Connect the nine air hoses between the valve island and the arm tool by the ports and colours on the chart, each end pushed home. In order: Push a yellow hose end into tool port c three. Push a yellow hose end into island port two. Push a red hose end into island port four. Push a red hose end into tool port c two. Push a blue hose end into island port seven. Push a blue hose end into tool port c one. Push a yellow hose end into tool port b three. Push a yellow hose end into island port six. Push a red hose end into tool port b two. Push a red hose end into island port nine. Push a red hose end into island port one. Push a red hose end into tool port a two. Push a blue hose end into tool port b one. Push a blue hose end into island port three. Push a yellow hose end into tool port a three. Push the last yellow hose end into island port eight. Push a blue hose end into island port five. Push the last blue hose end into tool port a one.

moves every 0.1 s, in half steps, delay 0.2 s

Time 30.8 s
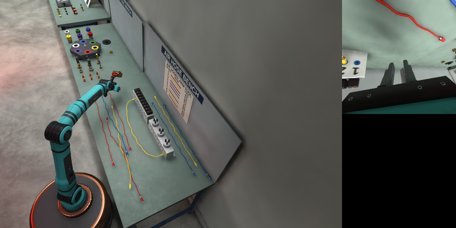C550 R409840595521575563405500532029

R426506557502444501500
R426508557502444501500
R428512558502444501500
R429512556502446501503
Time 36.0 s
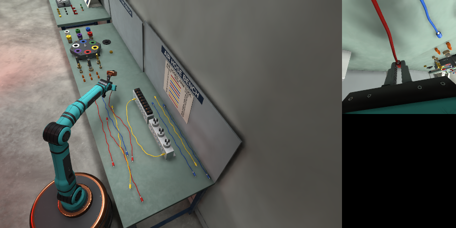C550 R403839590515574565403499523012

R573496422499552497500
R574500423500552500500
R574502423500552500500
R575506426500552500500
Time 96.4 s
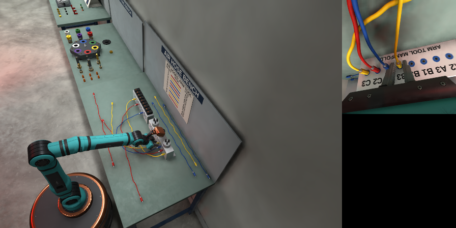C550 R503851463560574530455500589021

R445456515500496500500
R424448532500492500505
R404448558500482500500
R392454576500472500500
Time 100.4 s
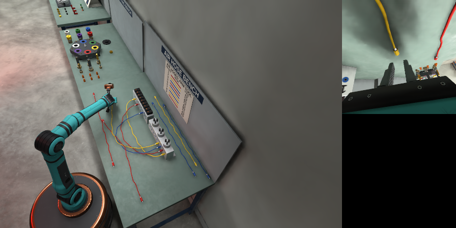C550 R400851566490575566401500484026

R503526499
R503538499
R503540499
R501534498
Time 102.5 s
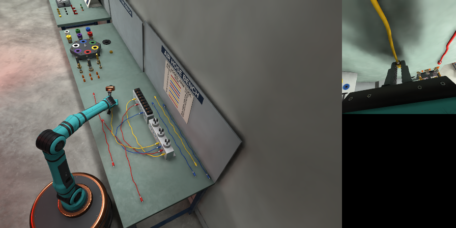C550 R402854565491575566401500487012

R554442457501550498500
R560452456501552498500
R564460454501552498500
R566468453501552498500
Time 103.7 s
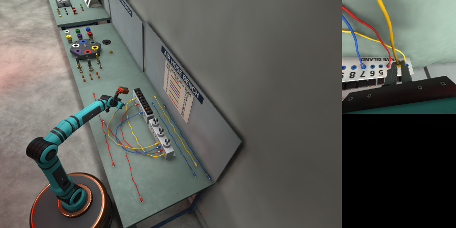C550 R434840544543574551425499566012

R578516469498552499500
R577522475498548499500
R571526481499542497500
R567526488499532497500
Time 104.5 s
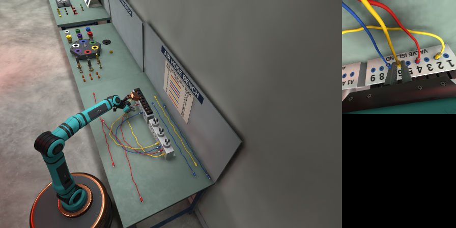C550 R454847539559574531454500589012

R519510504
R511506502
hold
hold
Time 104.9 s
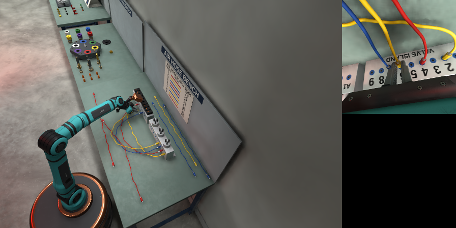C550 R458850540560574530455500589012

R501498498
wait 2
R501496498
R503496502
R507498504
R510498506
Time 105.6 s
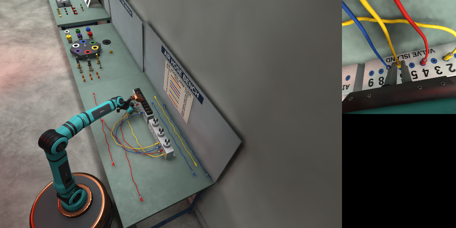C550 R459850541560574530455500589012

R511498504
R511496504
R510496503
R511498504
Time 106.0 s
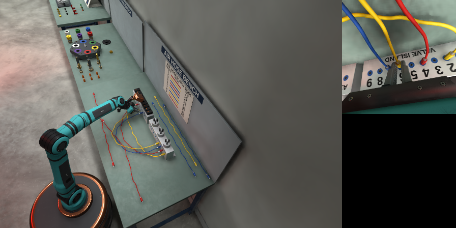C550 R460850542560574530455500589012

R511498504
R511498504
R513496505
R513496505
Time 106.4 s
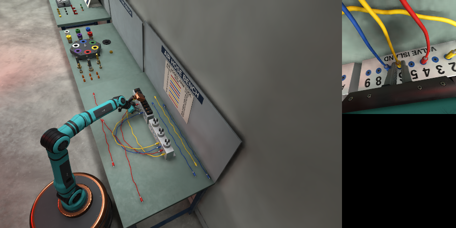C550 R462850543560574530455500589012

R515498506
R515498506
R515498506
R513498505
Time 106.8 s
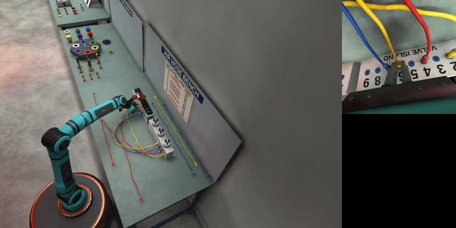C550 R463850543559575530455500589012

R515498506
R501498498500500500500
R499498497501500498500
hold
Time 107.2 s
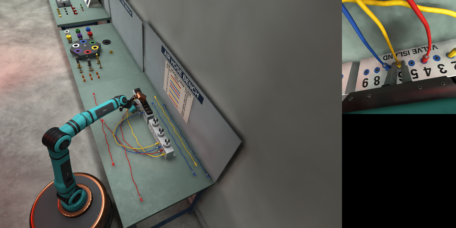C550 R464850543559575529455500589012

hold
R501498498
hold
hold
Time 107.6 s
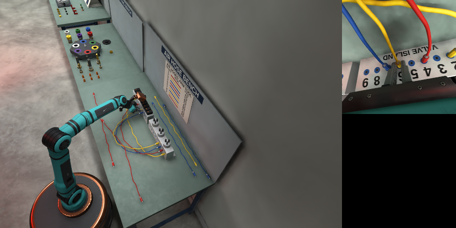C550 R464850543560574530455500589012

R499498497
hold
R498498496
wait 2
R498498496502500501514
R498498496502500501509
hold
R499496497500500500500
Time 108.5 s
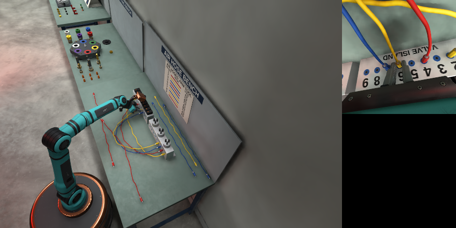C550 R463850543560574530455500589021

R499494495
R492482486
R485468470
R483454442500502500500
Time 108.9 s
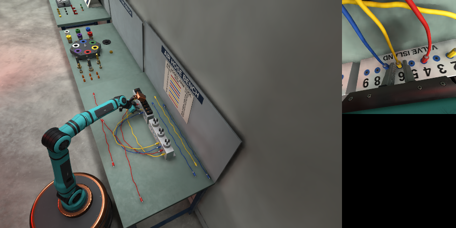C550 R463850543560574530455500589021

R484448412500506500500
R489450383500516500500
R494458363500526500500
R498466351500534500500
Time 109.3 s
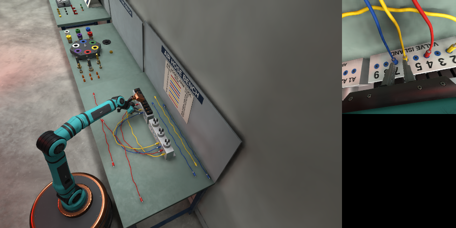C550 R461843532561574529457500590021

R504474345500540500505
R507480343500542500500
R512484343500544500500
R513488341497544501500
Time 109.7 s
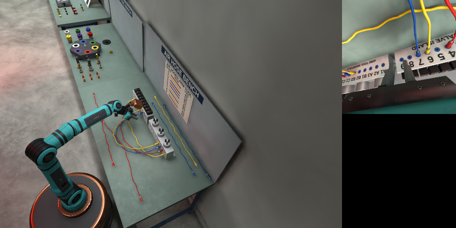C550 R461839506565574516478499597026

R516492341497544501500
R516494341497544501500
R516496341498544499500
R518498340498544499503
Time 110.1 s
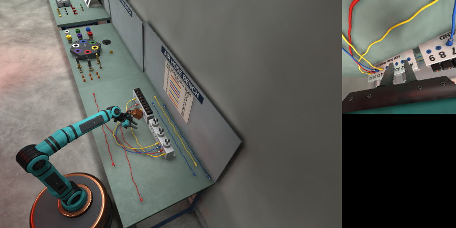C550 R463838485567575502498499600026

R518498340498544499500
R518502340498544499496
R520500341498544499497
R520504341498546499500
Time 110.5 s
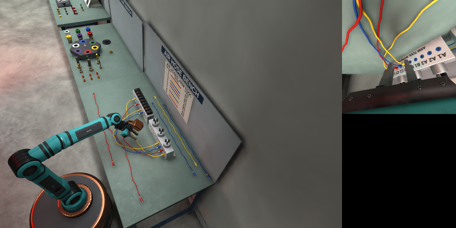C550 R467838461565574487520499598026

R522504342497546501500
R521506344499544502500
R521508344499544502500
R521508344498544499500
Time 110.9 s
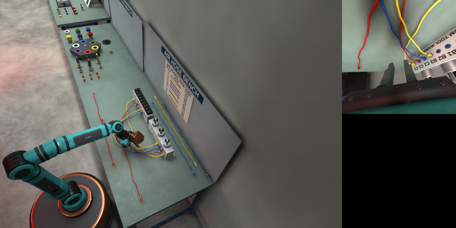C550 R470839437560575472543499590026

R521510344498544499500
R521512346498544499500
R521512346498544499500
R523514347498544499500
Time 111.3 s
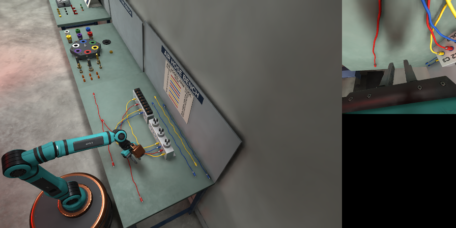C550 R474840413552575459562499578026

R523516347498542499500
R523518347497542501500
R522522349497540501500
R524524354497536501500
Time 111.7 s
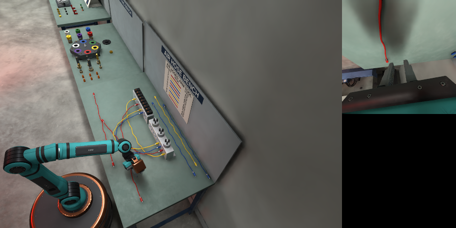C550 R478843387540575448580499560026

R521526367498528499500
R518524388498518499500
R515522414498510499500
R508518442
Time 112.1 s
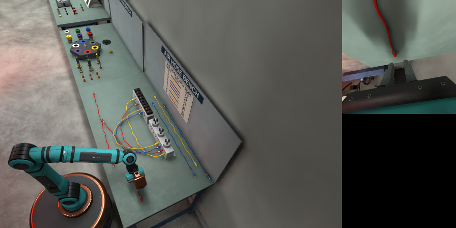C550 R481848367532575442588499548026

R504516465
R501512482
R501508491
hold
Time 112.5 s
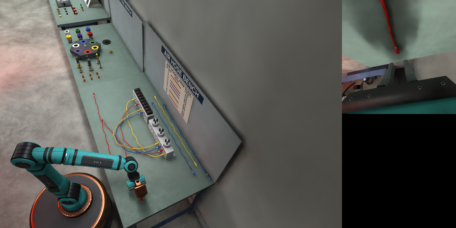C550 R482850361532575442588500547026

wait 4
R497498501
R496498502
hold
R496498502
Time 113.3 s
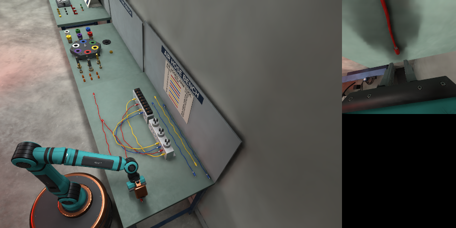C550 R483851361532575441588500547026

hold
hold
R497500501
R497512501
R499528502
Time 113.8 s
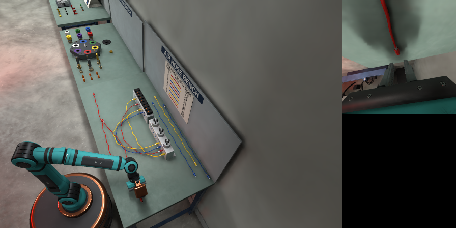C550 R482851361532575441588500547026

R499538502500502500500
R499540502
R499534502
R497528501
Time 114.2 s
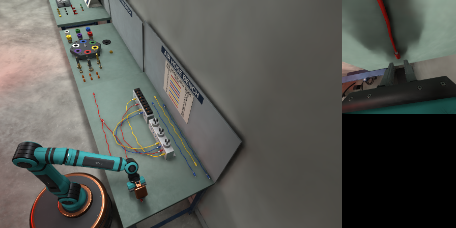C550 R483856362531574441588500547026

R497522501
R497516501
hold
hold
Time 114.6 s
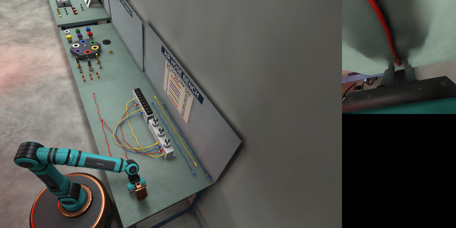C550 R483860362531575441589500546026

hold
R498498499500500500474
hold
hold
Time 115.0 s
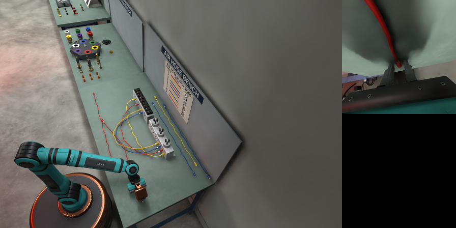C550 R483861362531575441589500546013

R497498501
R497496501
R497482505
R497464512500498500500
R497440533500494500500
R497424554500486500500
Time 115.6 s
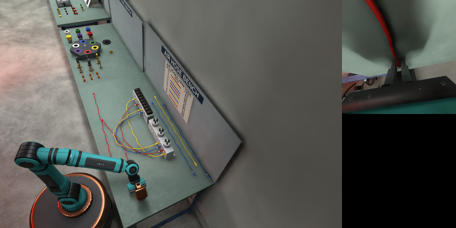C550 R483859362531575441588500547013

R496420576500474500500
R495426589500462500500
R497438597501454498500
R498450600501450498500
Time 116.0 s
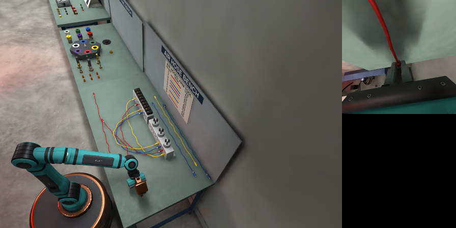C550 R482850370536574443584500554013

R497460605501448498500
R498468607501448498500
R497474609503448499500
R499478610503448499500
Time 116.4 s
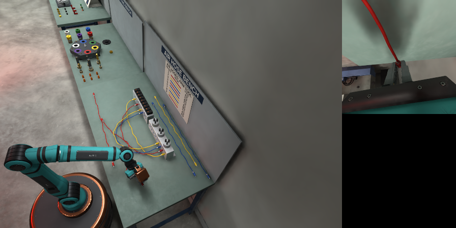C550 R482841388551574456565501576013

R501482611502448501500
R502486612502448501500
R502492612502448501500
R502494612503448499500
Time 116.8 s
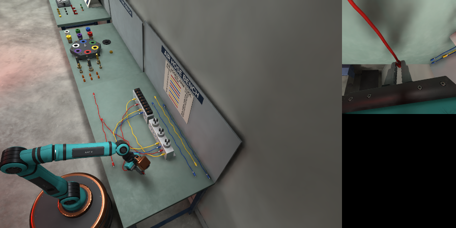C550 R482838405560574471542501591013

R502498612503448499500
R504500613503448499500
R507504612503448499500
R510508612503448499500
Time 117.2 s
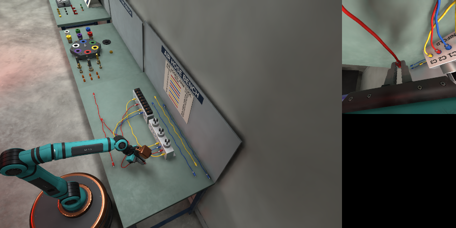C550 R483838420565575487520500598013

R511510610503448499500
R513512609501448498500
R516516608501448498500
R519520608502448501500
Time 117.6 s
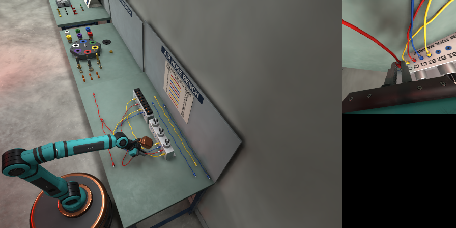C550 R484839437566575505492500600013

R523524601502452501500
R525526593502458501500
R525528581503468499500
R526528571503478499500
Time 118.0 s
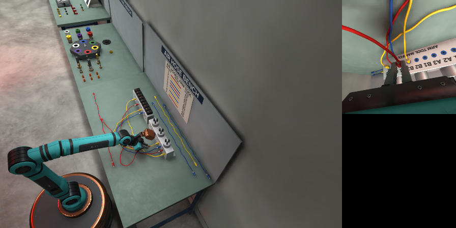C550 R487842454562575522466500594013

R527528557
R528528544
R524524530
R519518520
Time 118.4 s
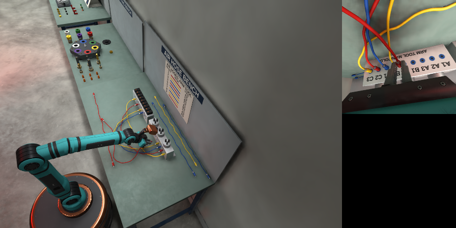C550 R492847465559575530455500589013

R512510511
R506506506
hold
hold
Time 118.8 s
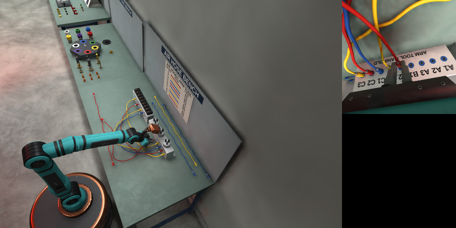C550 R495850468559574531455499589013

R500498500
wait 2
R500496500
R504496500
R508496502
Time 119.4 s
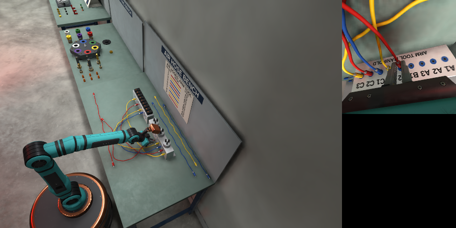C550 R495851468559574531455499589013

R511498504
R510498506
R510498506
R511496504
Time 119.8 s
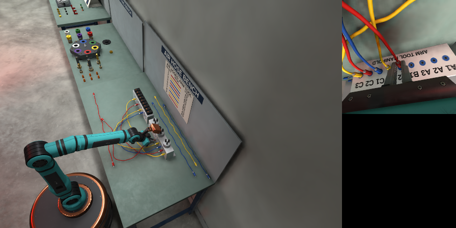C550 R497850469559574531455499589013

R511496504
R511496504
R511496504
R513496505
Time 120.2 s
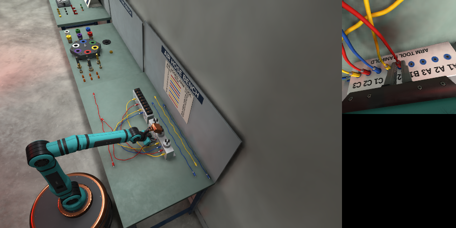C550 R498850470559575531455499589013

R513496505
R515496506
R515496506
R515496506
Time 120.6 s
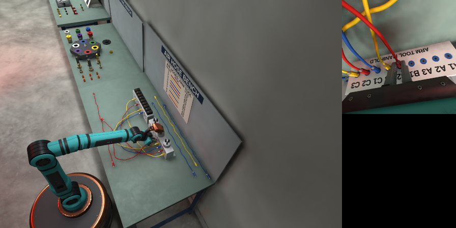C550 R500850470558575530455499589013

R515496506
R498498499501500498500
hold
hold
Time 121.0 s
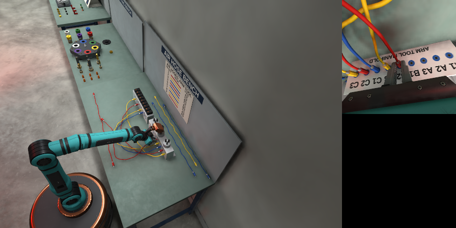C550 R500850471558576530454499589013

hold
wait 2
R499496497499500497500
R498496496
hold
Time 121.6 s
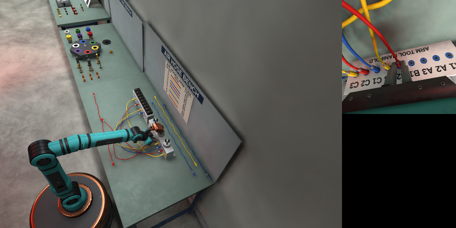C550 R500850471559575530454499589013

R498496496501500498500
hold
hold
hold
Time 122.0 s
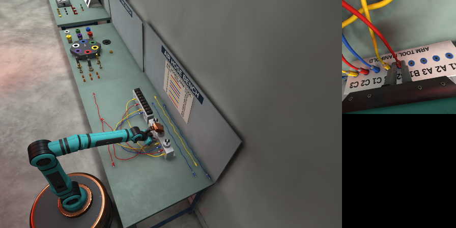C550 R500850471559574531454500589013

hold
R498498499500500500500
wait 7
R498498499500500500514
R498498499500500500509
hold
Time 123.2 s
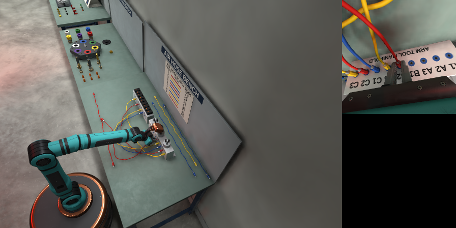C550 R500850471559574531454500589021

hold
R496494500
R484480495500502500500
R464464495500500500500
R435448502500492500500
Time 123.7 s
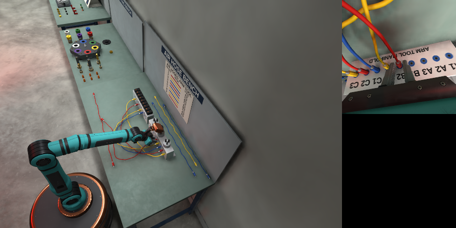C550 R500850470559574531454500589022

R411442511500482500500
R397448522500468500500
R396460528500458500500
R398472533500452500500
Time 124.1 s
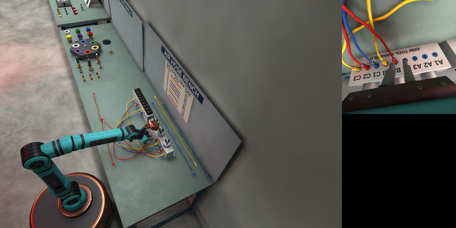C550 R488842471557574535448500585022

R400480537500448500505
R401482540500446500500
R402486543502446501497
R402488543502446501500
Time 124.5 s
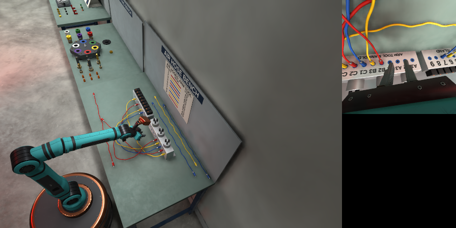C550 R473839477546575548428501569027

R403492544502446501500
R403494544502444501500
R403496544502444501500
R403498544502444501500
